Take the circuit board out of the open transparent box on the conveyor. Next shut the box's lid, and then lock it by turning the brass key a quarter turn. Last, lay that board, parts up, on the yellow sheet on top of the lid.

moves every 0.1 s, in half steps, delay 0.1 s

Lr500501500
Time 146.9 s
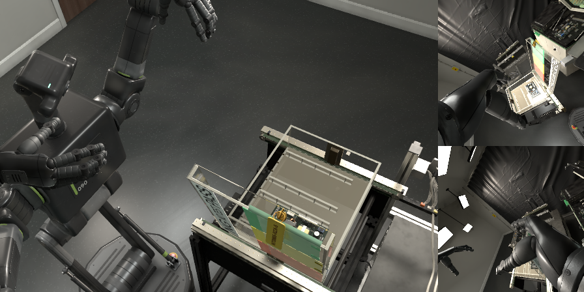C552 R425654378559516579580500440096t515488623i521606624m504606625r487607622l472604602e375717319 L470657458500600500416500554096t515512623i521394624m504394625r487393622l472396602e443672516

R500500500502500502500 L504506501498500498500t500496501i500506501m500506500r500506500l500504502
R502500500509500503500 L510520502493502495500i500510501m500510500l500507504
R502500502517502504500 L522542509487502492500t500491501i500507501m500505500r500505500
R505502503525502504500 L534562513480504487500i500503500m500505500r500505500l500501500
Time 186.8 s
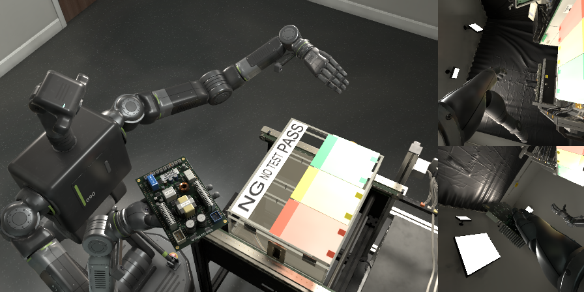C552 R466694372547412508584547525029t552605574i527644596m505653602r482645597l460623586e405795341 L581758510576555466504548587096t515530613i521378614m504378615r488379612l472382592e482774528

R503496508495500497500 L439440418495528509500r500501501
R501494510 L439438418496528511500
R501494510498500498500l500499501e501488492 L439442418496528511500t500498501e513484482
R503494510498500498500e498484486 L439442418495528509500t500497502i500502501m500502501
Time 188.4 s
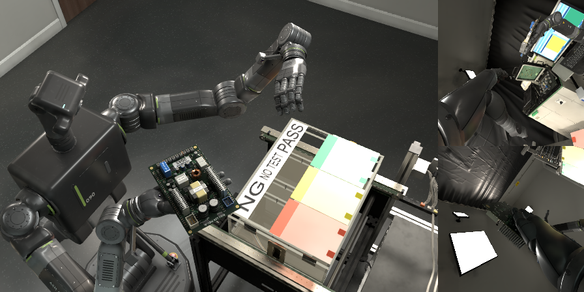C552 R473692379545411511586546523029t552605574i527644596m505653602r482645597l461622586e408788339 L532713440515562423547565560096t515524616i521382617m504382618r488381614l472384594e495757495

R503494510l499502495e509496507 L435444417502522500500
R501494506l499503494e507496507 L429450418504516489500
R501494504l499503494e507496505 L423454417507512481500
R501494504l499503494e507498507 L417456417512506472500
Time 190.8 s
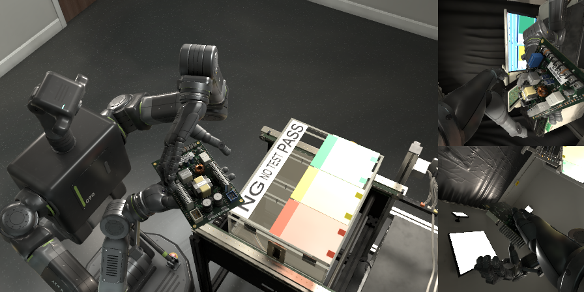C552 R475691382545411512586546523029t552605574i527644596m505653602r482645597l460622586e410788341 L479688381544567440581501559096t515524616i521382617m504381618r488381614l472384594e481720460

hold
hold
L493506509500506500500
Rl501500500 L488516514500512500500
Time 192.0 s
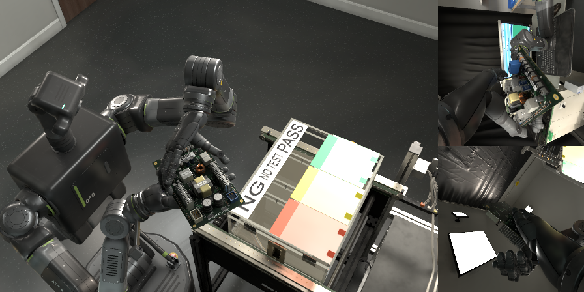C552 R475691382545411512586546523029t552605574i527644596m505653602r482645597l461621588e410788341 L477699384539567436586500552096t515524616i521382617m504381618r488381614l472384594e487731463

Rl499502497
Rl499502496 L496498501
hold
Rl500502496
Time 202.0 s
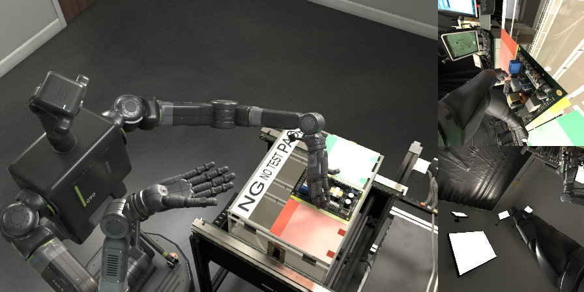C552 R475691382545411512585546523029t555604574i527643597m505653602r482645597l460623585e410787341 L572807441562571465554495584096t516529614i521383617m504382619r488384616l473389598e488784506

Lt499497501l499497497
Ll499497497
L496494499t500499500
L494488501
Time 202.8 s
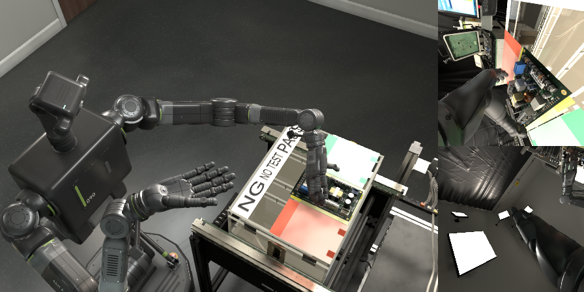C552 R475691382545411512586546523029t555604574i527643597m505653602r482645597l460623585e410787341 L570801443562571465553495584096t515524616i521382617m504382618r488381614l473387596e488783508

L464448516
L452448519
L441452523
L431456527
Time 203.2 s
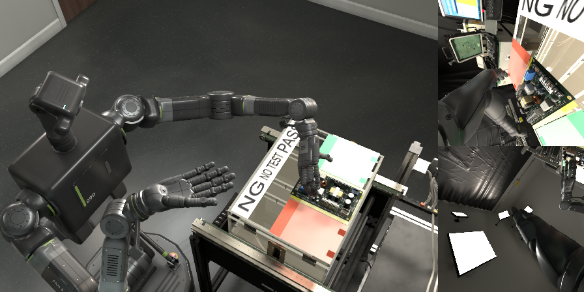C552 R475691382545411512586546523029t555604574i527643597m505653602r482645597l460623585e410787341 L561792446562571466553494584096t515524616i521382617m504382618r488381615l473387596e485782517

L425458527e468486570
L427462525
L438468521
L454476515
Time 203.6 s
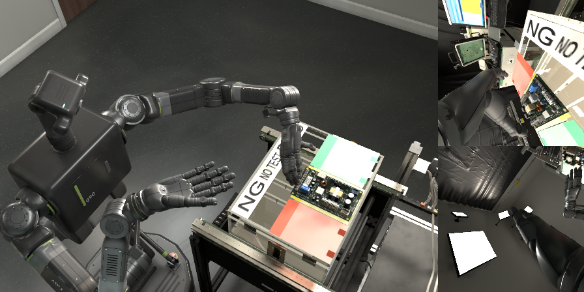C552 R475691382545411512586546523029t555604574i527643597m505653602r482645597l460623585e410787341 L548785452562570466553494584096t515524616i521382617m504382618r488381615l473387596e479779530

L471484506
L484492502
hold
hold
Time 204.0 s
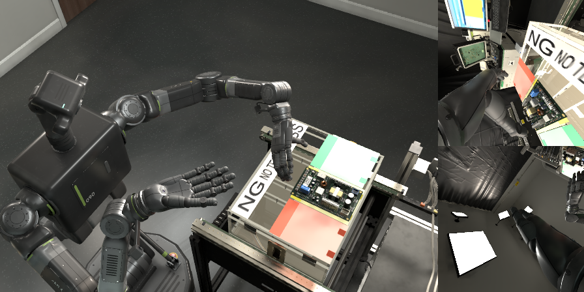C552 R475691382545411512585546523029t555604574i527643597m505653602r482645597l460623585e410787341 L544783453562571465553495584096t515524616i521382617m504382618r488381615l473387596e477778533

hold
hold
hold
hold
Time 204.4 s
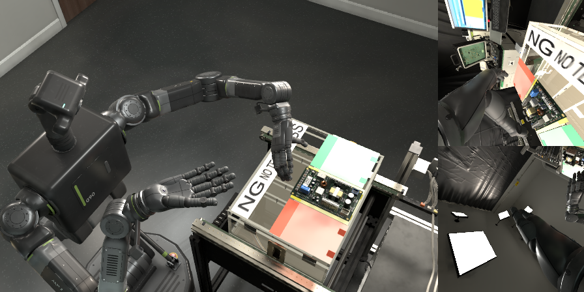C552 R475691382545411512585546523029t555604574i527643597m505653602r482645597l460623585e410787341 L544783453562571465554495584096t515524616i521382617m504382618r488381615l473387596e477778533

hold
hold
hold
hold
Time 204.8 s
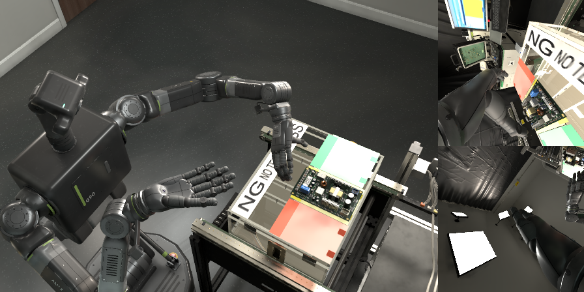C552 R475691382545411512586546523029t555604574i527643597m505653602r482645597l460623585e410787341 L544783453562571465554495584096t515524616i521382617m504382618r488381615l473387596e477778533

done
